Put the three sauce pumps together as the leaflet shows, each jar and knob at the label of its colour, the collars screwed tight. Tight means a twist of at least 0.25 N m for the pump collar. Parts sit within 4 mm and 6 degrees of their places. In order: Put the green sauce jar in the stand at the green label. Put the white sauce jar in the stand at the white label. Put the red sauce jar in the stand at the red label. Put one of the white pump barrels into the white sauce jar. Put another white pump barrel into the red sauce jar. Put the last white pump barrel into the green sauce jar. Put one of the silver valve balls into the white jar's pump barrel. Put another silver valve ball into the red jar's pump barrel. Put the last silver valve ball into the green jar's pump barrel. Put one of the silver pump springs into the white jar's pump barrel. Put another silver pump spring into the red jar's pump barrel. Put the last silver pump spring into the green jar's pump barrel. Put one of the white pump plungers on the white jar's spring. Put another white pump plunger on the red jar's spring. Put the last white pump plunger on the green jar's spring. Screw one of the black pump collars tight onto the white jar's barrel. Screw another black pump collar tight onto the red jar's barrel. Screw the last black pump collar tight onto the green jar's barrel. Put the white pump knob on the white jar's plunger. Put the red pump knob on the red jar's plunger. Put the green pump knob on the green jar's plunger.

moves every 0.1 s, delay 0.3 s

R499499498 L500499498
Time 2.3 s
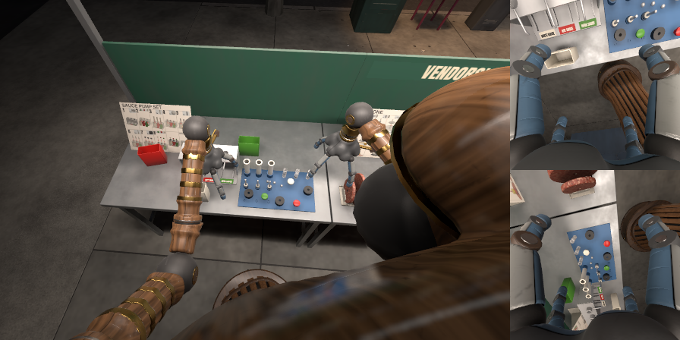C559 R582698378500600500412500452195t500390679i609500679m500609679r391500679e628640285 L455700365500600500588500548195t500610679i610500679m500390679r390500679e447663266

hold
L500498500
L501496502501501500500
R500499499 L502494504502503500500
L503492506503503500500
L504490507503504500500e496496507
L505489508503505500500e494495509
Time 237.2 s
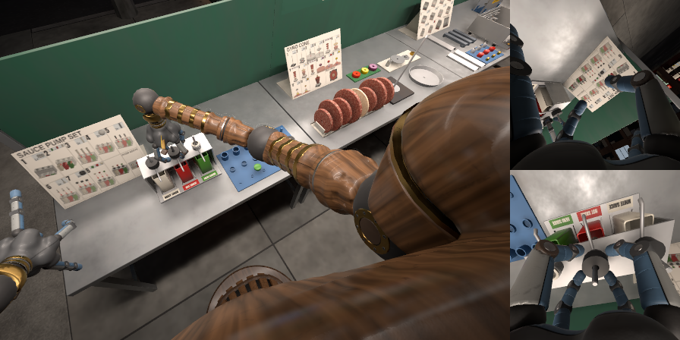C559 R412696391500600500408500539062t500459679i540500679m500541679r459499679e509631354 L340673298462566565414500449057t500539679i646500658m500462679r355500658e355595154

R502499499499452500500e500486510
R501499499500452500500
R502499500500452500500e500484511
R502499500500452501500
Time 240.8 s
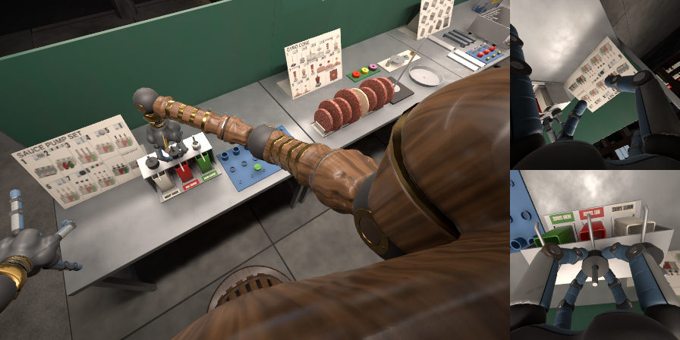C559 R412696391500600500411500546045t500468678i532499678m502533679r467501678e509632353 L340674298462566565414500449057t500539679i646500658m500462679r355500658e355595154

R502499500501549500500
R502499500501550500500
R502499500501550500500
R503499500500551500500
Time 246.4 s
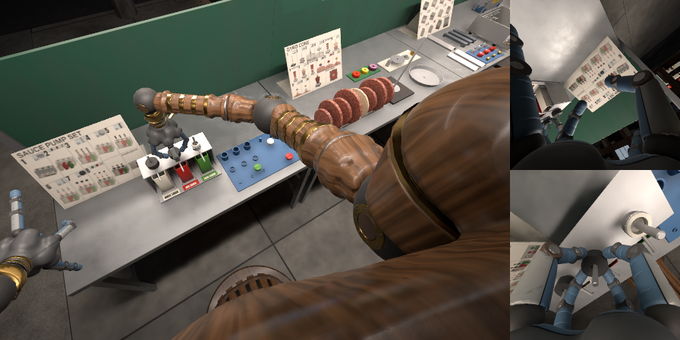C559 R411696391500600499541500409046t500467679i533500678m501533679r466500678e513617365 L340674298462566565414500449057t500539679i646500658m500462679r355500658e354595154

R502499500500548500500
R502500499500548500500
R502500499500548499500e493507492
R501500499500548499500
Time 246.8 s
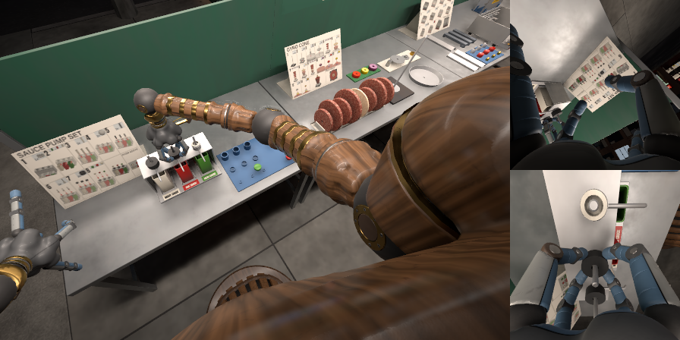C559 R412696392500600500466500406045t500468679i532500678m501533679r467501678e512623361 L340674298462566565414500449057t500539679i646500658m500462679r355500658e355595154

R502500499500548500500
R502500500500548500500
R502500500500548500500e493506492
R502500499501548500500
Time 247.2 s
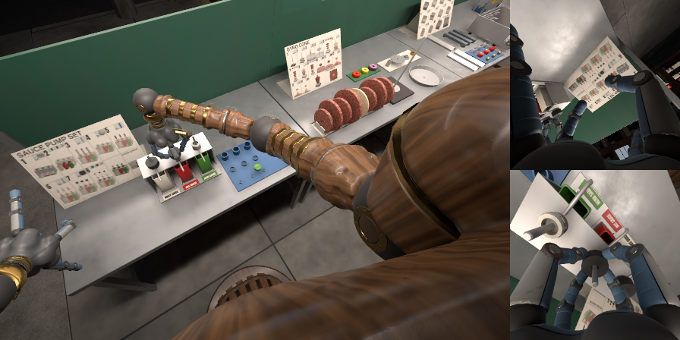C559 R412696392500600500415500447045t500468679i532500678m501533679r467501678e511628357 L340673298462566565414500449057t500539679i646500658m500462679r355500658e355595154

R502500499500548500500
R502499500500547500500
R502500500500547499500
R502499500500549500500
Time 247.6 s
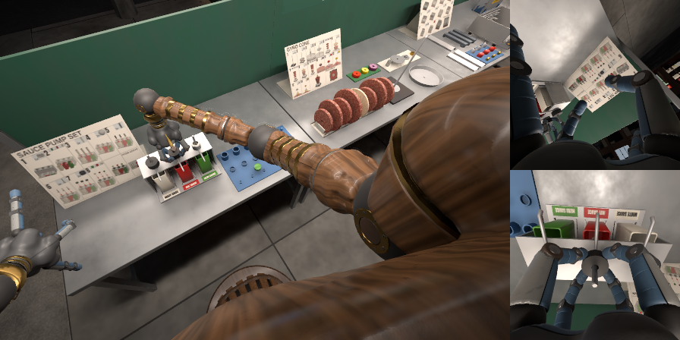C559 R412697392500600500404500528045t500468678i532500678m501533679r467501678e509632353 L340673298462566565414500449057t500539679i646500658m500462679r355500658e355595154

R502499499501550500500
R502500500501550500500
R502500500500550500500
R502500500500550500500
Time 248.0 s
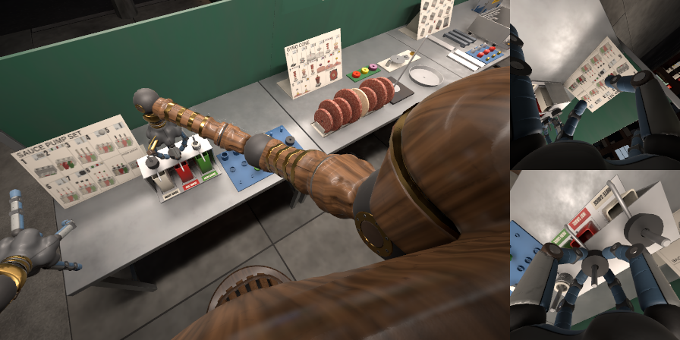C559 R412697392500600499449500586045t500468678i533500678m502533679r467501678e506636348 L341673298462566565414500449057t500539679i646500658m500462679r355500658e355595154

R502500500501550500500t500511495i486502494m497484493r513499495
R502500499501551500500e492502492
R502500499500551500500
R502500500500550500500
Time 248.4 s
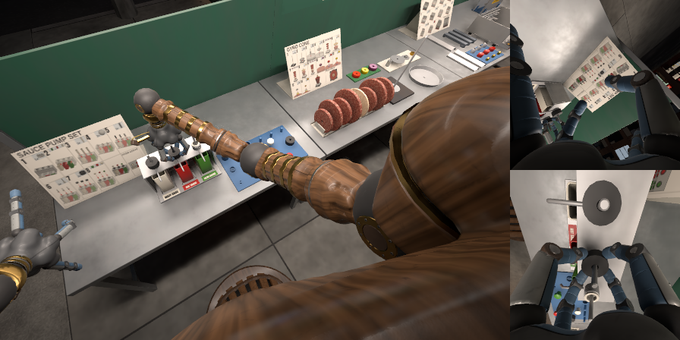C559 R412697392500600499525501597045t500467679i533499678m502532679r468501678e503640342 L341673298462566565414500449057t500539679i646500658m500462679r355500658e355595154

R502499499500550499500
R502500499500550499500
R502500499501549500500t500510496i488501495m499487495r511501496
R502500499501533500500t500504498i495500498m500495498r505500498
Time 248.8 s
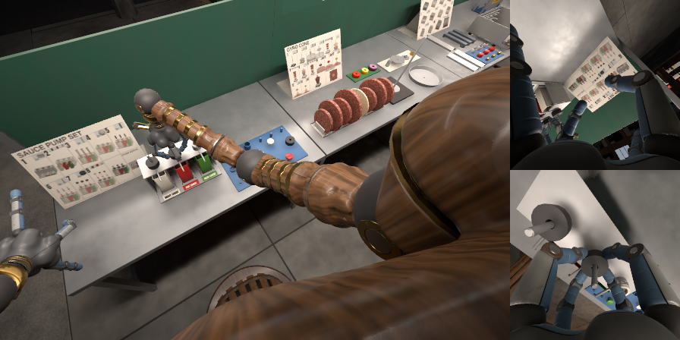C559 R412697392500600500586501550045t500467679i532500678m501532679r467500678e500642338 L341674298462566565414500449057t500539679i646500658m500462679r355500658e355596154

R502500499501512500500t500499500i501500500m501500500r500499500
Rt500499500i501500500m500501500r499500500
R502500500500498500500t500499500i502501500m500502500r498500500
R501500500500481500500t500498500i502501500m500503500r498500500e501495509
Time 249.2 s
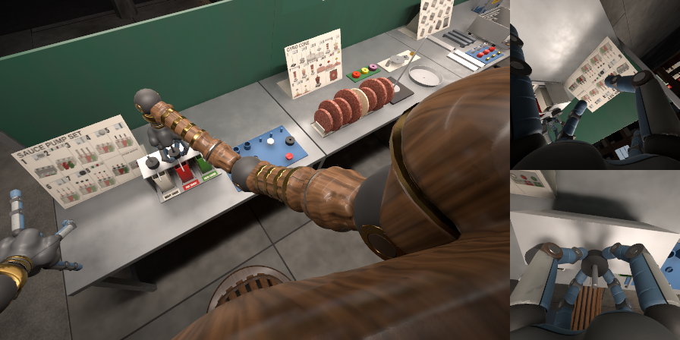C559 R412697392500600500599500485045t500467679i532500678m501532679r467500678e497643333 L341674298462566565414500449057t500539679i646500658m500462679r355500658e355596154

R501500499500461500500t500496500i505501500m500505500r496500500
R502499500500451500500t500495500i506500500m499506500r495500500
R501497500500449500500
R501498500500450500500
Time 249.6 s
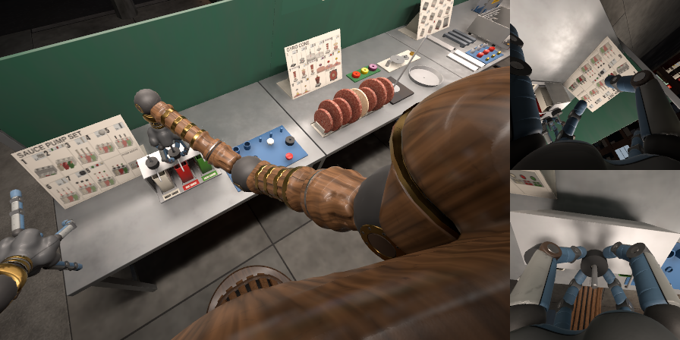C559 R412697392500600500600500495050t500464679i535500678m501534679r464500679e498643334 L341674299462566565414500449057t500539679i646500658m500462679r355500658e355596154

R501499499500450501500e506493513
R501499499499450501500m500501500
R502498500499450500500
R502499500500449500500
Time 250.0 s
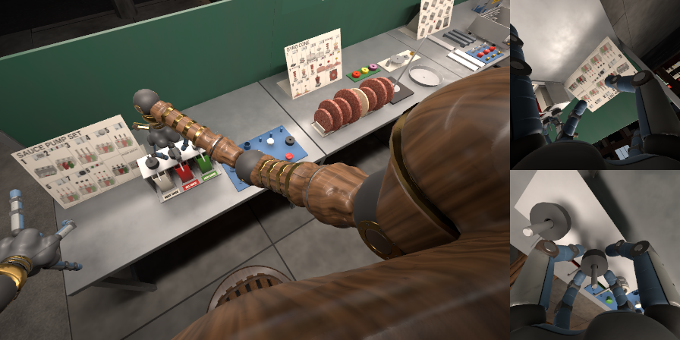C559 R412697392501600500575499566060t500460679i540500678m500540679r460500679e500641338 L340673298462566565414500449057t500539679i646500658m500462679r355500658e355595154

R502499500500450500500
R501499499499450500500e505490514
R501498499499450500500
R502498500499450500500
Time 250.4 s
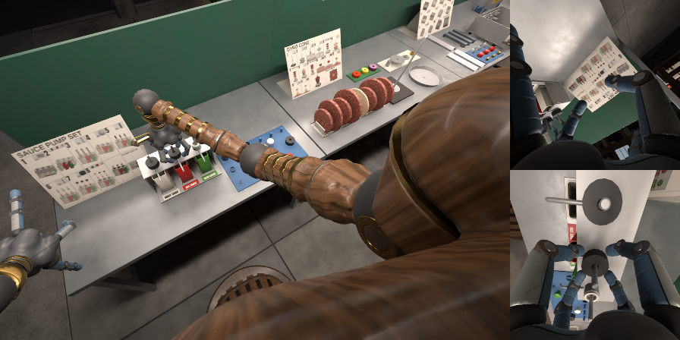C559 R412697392500600501505499600061t500459679i541500679m500541679r460500679e504639343 L340674298462566565414500449057t500539679i646500658m500462679r355500658e355595154

R502499499499450501500
R502499499500450501500
R502499499500450500500e503487512
R501498500500450500500
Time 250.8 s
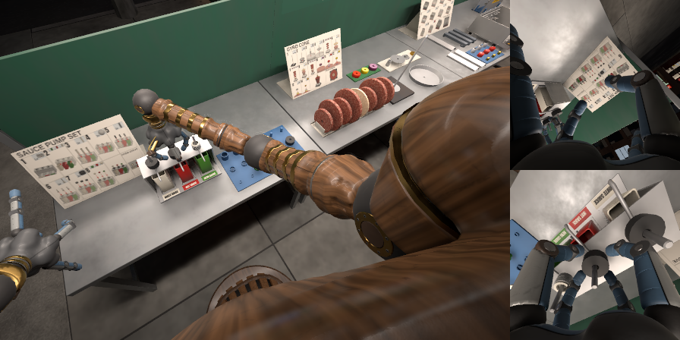C559 R412697392501600500433500574061t500459679i541500679m500541679r460500679e506636348 L340673298462566565414500449057t500539679i646500658m500462679r355500658e354595154

R501499500499451500500
R502499499499451500500
R502498500500452500500
R501499500500452500500e501487511
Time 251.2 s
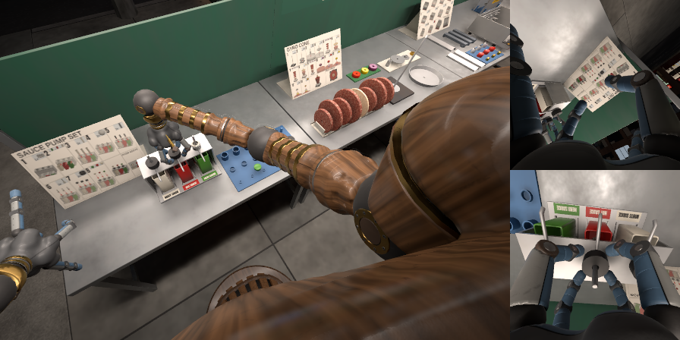C559 R412697392500600501400500504061t500459679i541500679m500541679r460500679e509632353 L340674298462566565414500449057t500539679i646500658m500462679r355500658e355595154

R501499500499452500500
R502499500499452500500
R502499499500452501500e501486510
R502498499500453501500
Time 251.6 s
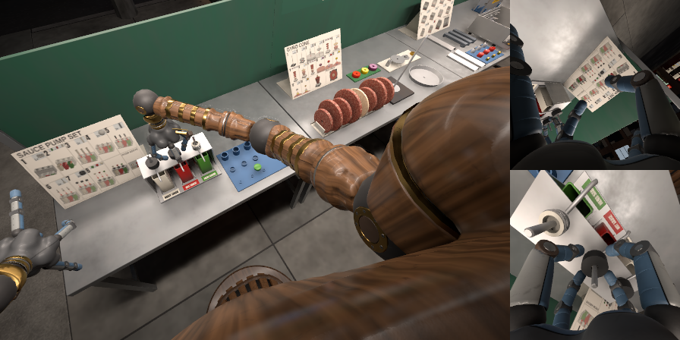C559 R411697391500600500425501434061t500459679i541500679m500541679r460500679e511627358 L340673298462566565414500449057t500539679i646500658m500462679r355500658e355595154

R502498500500453500500e499484510
R502499500500452500500
R501499500499451500500t500503500i498500500m500497500r502500500e498485507
R501499499499450500500t500506500i496500500m500495500r505500500e497471514
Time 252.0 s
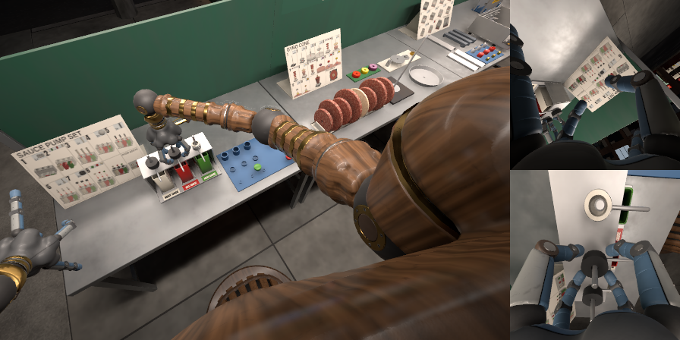C559 R412697391500600500490500401061t500459679i541500679m500541679r460500679e512622362 L340673298462566565414500449057t500539679i646500658m500462679r355500658e355595154

R501499500500452501500m500495500e497458520
R503498501500471501500t500506500i496500500m500495500r505500500
R503498500499491500500t500505500i496500500m500495500r505500500e497490503
Rt500501500i496500500m500495500r505501500
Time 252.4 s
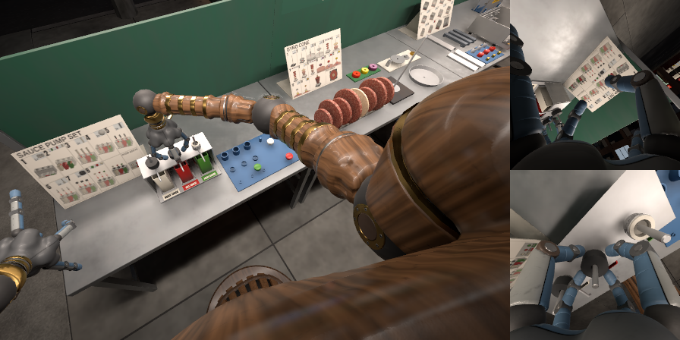C559 R411697391501600500554500416059t500461679i540500679m500540679r460500679e512613367 L340673298462566565414500449057t500539679i646500658m500462679r355500658e355595154

Ri496500500m500495500r500501500
R502499499500504500500i496500500m500499499
R502499499500520500500i495500500m500500499e498511494
R501500499500538501500t500505498i497501499m500495498r506500498
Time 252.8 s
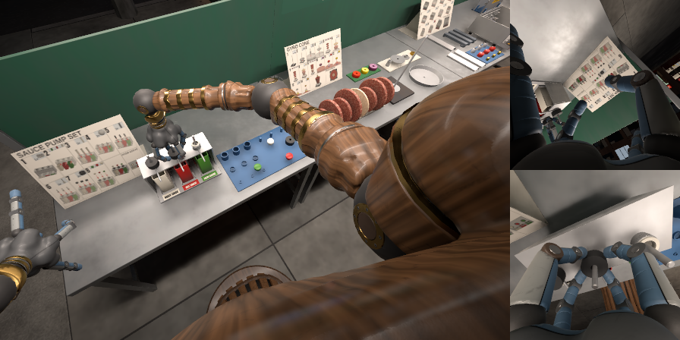C559 R412697392501600500581500441048t500466680i534500679m500534679r465500680e512605371 L340673298462566565414500449057t500539679i646500658m500462679r355500658e355595154

R501500499500546501500t500509496i492501496m499489496r512500496
R501500499500547500500t500512495i488501493m499483493r517499493e496507495
R501500500500546500500i487501494
R501499500500546500500r515500494
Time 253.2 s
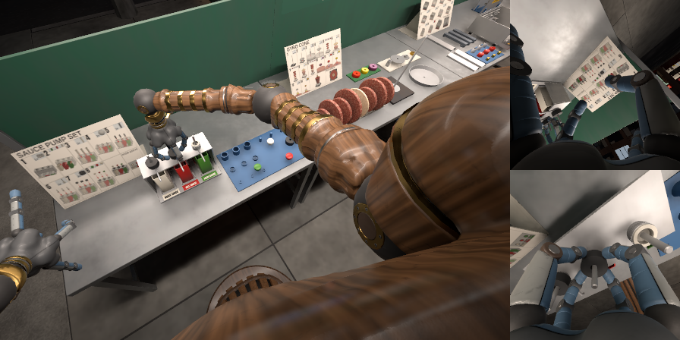C559 R412697392500600500559500419048t500466680i532500679m500533679r465500679e513609369 L340673298462566565414500449057t500539679i646500658m500462679r355500658e355595154

R502499500500547500500t500510496i488500495m499485494
R502499500501547500500e496506495
R502499500501547499500r514499494
R502499500500547500500
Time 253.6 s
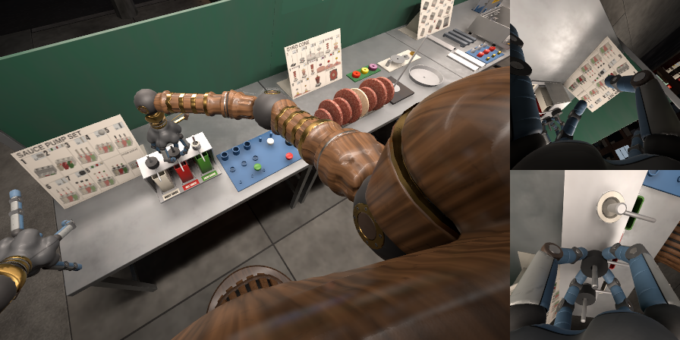C559 R412697391500600499490499400045t500467679i532500678m501532679r467501679e513613368 L340673298462566565414500449057t500539679i646500658m500462679r355500658e355595154

R502499500500548500500
R502499500500549500500e494507494
R502499500500549500500
R502499500500548499500
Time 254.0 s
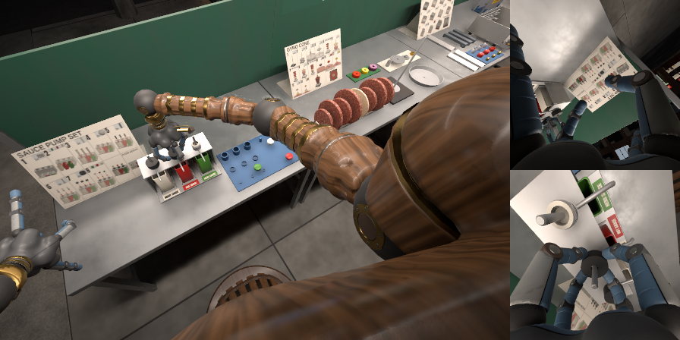C559 R412698391500600500426500433045t500467679i532500678m501532679r467501679e513618365 L340674298462566565414500449057t500539679i646500658m500462679r355500658e355595154

R502499501500548499500
R502499501501549500500e494508493
R502499500501549500500t500509496i487501494m497485494
R502499500500549500500
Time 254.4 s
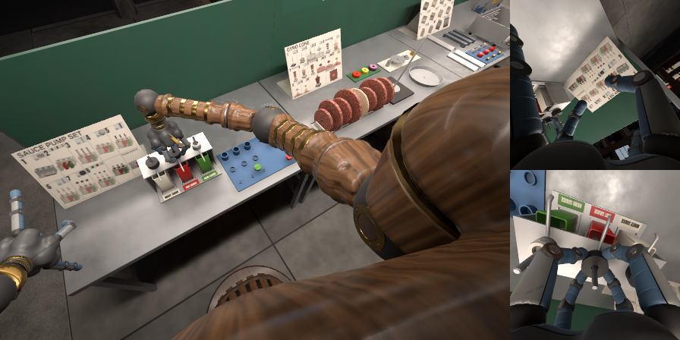C559 R412698391500600499400500503045t500468679i532500678m501532679r467501679e512622362 L340674298462566565414500449057t500539679i646500658m500462679r355500658e355595154

R502499500500549500500i486507494m490485494r512493495e493507492
R503499500501550499500i487513494m485486494r513486495
R503499500500551499500i489513495m481487494r513483494
R502499500500551500500
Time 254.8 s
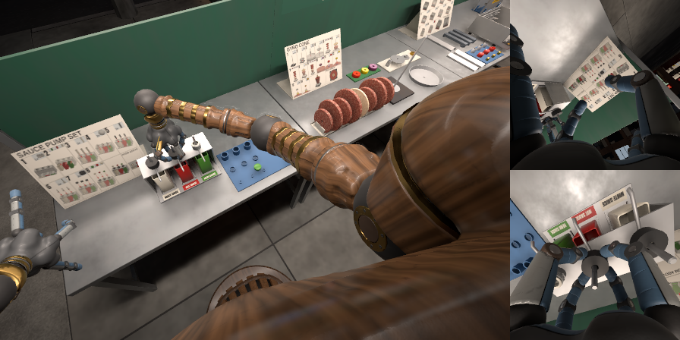C559 R411698391500600499429500570044t500468679i532493678m509531679r468508678e511627358 L341673298462566565414500449057t500539679i646500658m500462679r355500658e355595154

R503499500501551500500e494507491
R502500499501539500500i486509494m490487494r511488495
R502500500500519500500
hold
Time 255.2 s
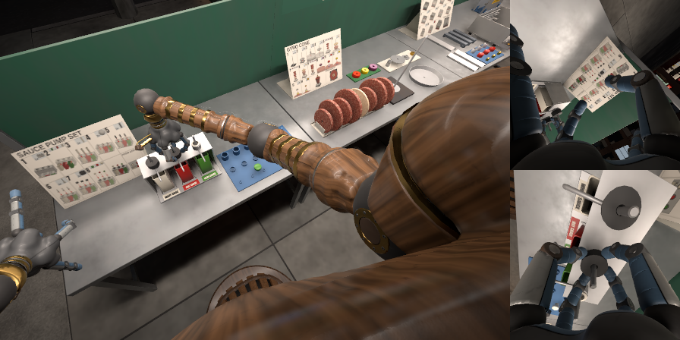C559 R412697392500600499497501600044t500466679i533498678m503531678r469505678e509631354 L341673298462566565414500449057t500539679i646500658m500462679r355500658e355595154

Rt501512495i486506494m496489495r510488496
R501499499501502500500
hold
Ri485505494m497488496
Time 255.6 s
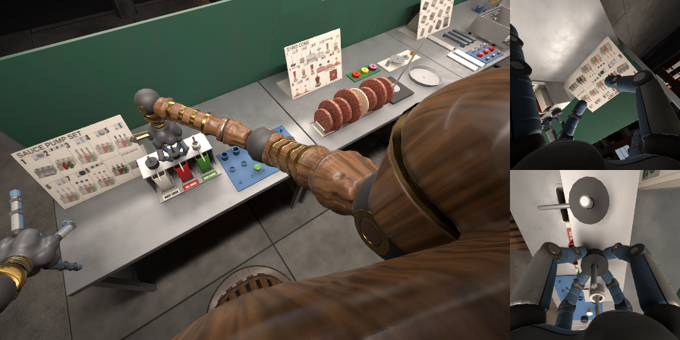C559 R412697392500600499530501595045t500465679i533501678m498530678r469504678e508633352 L340673298462566565414500449057t500539679i646500658m500462679r355500658e354595154

hold
Rt501509497i489503496m498491497r508496497
R501500499t500503499i496501498m499497498r503501499
Rt500499500i501500500m500500499r500503500
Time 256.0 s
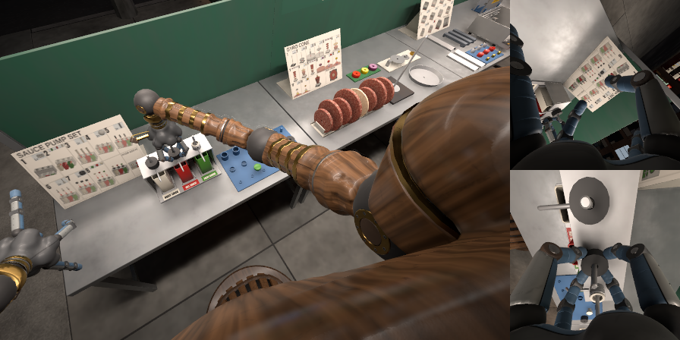C559 R412697392500600500530500595045t500466679i533501678m498531678r468499678e508633352 L340673298462566565414500449057t500539679i646500658m500462679r355500658e354595154

Rt500498500i501500500m500501499r499502500
R502500499500498500500t500497500i502500500m500501500r498501500
R502499499500480500500t500497500i502500500m500502500r498501500
R501499499500462500500t500495500i506500500m500507500r494500500
R501499499500471500500i507499500m501508500r494500500
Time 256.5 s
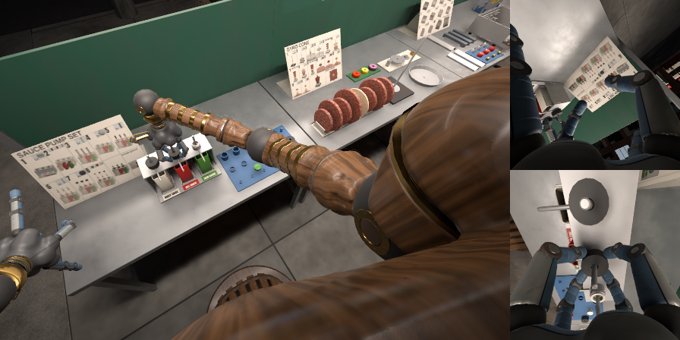C559 R411697392500600500531500595047t500465679i534501679m499532679r467500679e508633352 L340673298462566565414500449057t500539679i646500658m500462679r355500658e354595154

R502499500499490500500i505499500m501507500
R502499500i501499500m501503500e498495503
Rt500500499r499499500
hold
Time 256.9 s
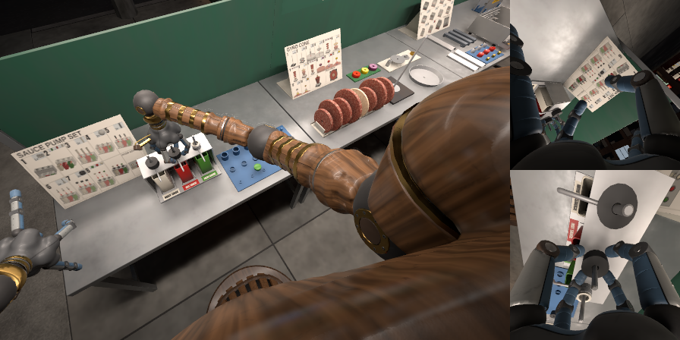C559 R411698391500600501493499600059t500460679i540501679m499538679r462501679e509631353 L340673298462566565414500449057t500539679i646500658m500462679r355500658e355595154

R501497499
R502487499
R502475499
R503462500
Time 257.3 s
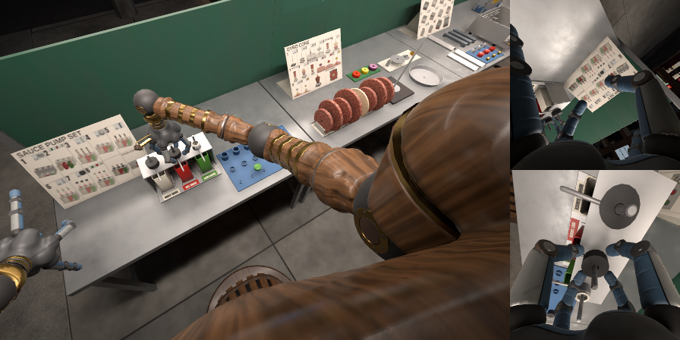C559 R412697392500600500492500600062t500459679i541500679m500541679r460500679e509631354 L340673298462566565414500449057t500539679i646500658m500462679r355500658e355595154

R505453501t500497500i503500500m500502500r497500500e501485511
R518460506500496500500t500496500i504500500m500503500r496500500e511488513
R534473511500491500500r496500500e524496512
R545486516499489500500e533502510
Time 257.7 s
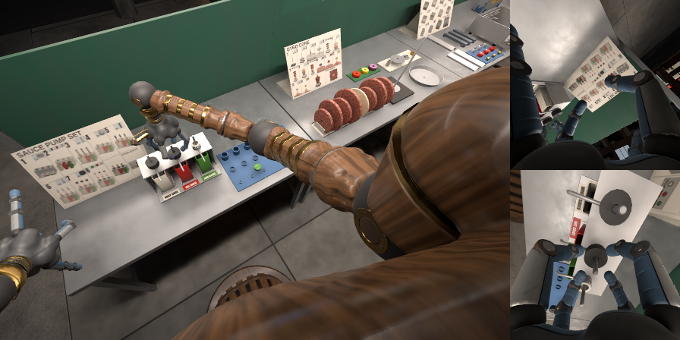C559 R412687391500600500492500600062t500459679i541500679m500541679r460500679e510629356 L340673298462566565414500449057t500539679i646500658m500462679r355500658e355595154

R551495518499489499500e536505508
R552503518499490499500e537507505
R550508517499491499500e542500508
R550511517500493499500e543498507
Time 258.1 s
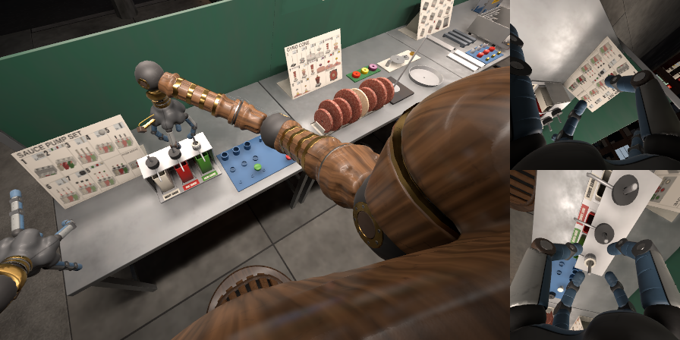C559 R424674396499600501481499598069t500455679i544500679m500544679r456500679e521628361 L341674298462566565414500449057t500539679i646500658m500462679r355500658e355595154

R552512516500493499500e540504500
R550515515499489500500e537507496
R548516517499485500500e535504496
R549517517499484499500e534502496
